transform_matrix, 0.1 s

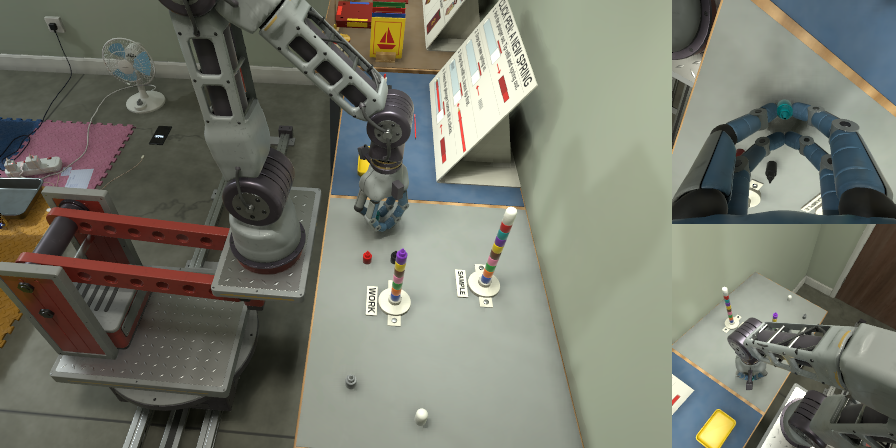R 572 -22 28, 0 0 -100, 82 58 0, 12, tips 19 -13 147, 18 15 147, -18 7 144, -18 -6 143. Camera 545 -725 771, -6 67 -74, 100 9 0
matrix: -0.576 0.818 0.000 0.572 0.818 0.576 0.002 -0.022 0.002 0.001 -1.000 0.028; gripper: 0.012; thumb: 0.019 -0.013 0.147; index: 0.018 0.015 0.147; middle: -0.018 0.007 0.144; ring: -0.018 -0.006 0.143

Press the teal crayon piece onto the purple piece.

matrix: -0.525 0.851 0.000 0.569 0.851 0.525 0.002 -0.040 0.002 0.001 -1.000 0.058; gripper: 0.000; thumb: 0.019 -0.003 0.143; index: 0.018 0.000 0.141; middle: -0.018 0.001 0.142; ring: -0.018 -0.001 0.141
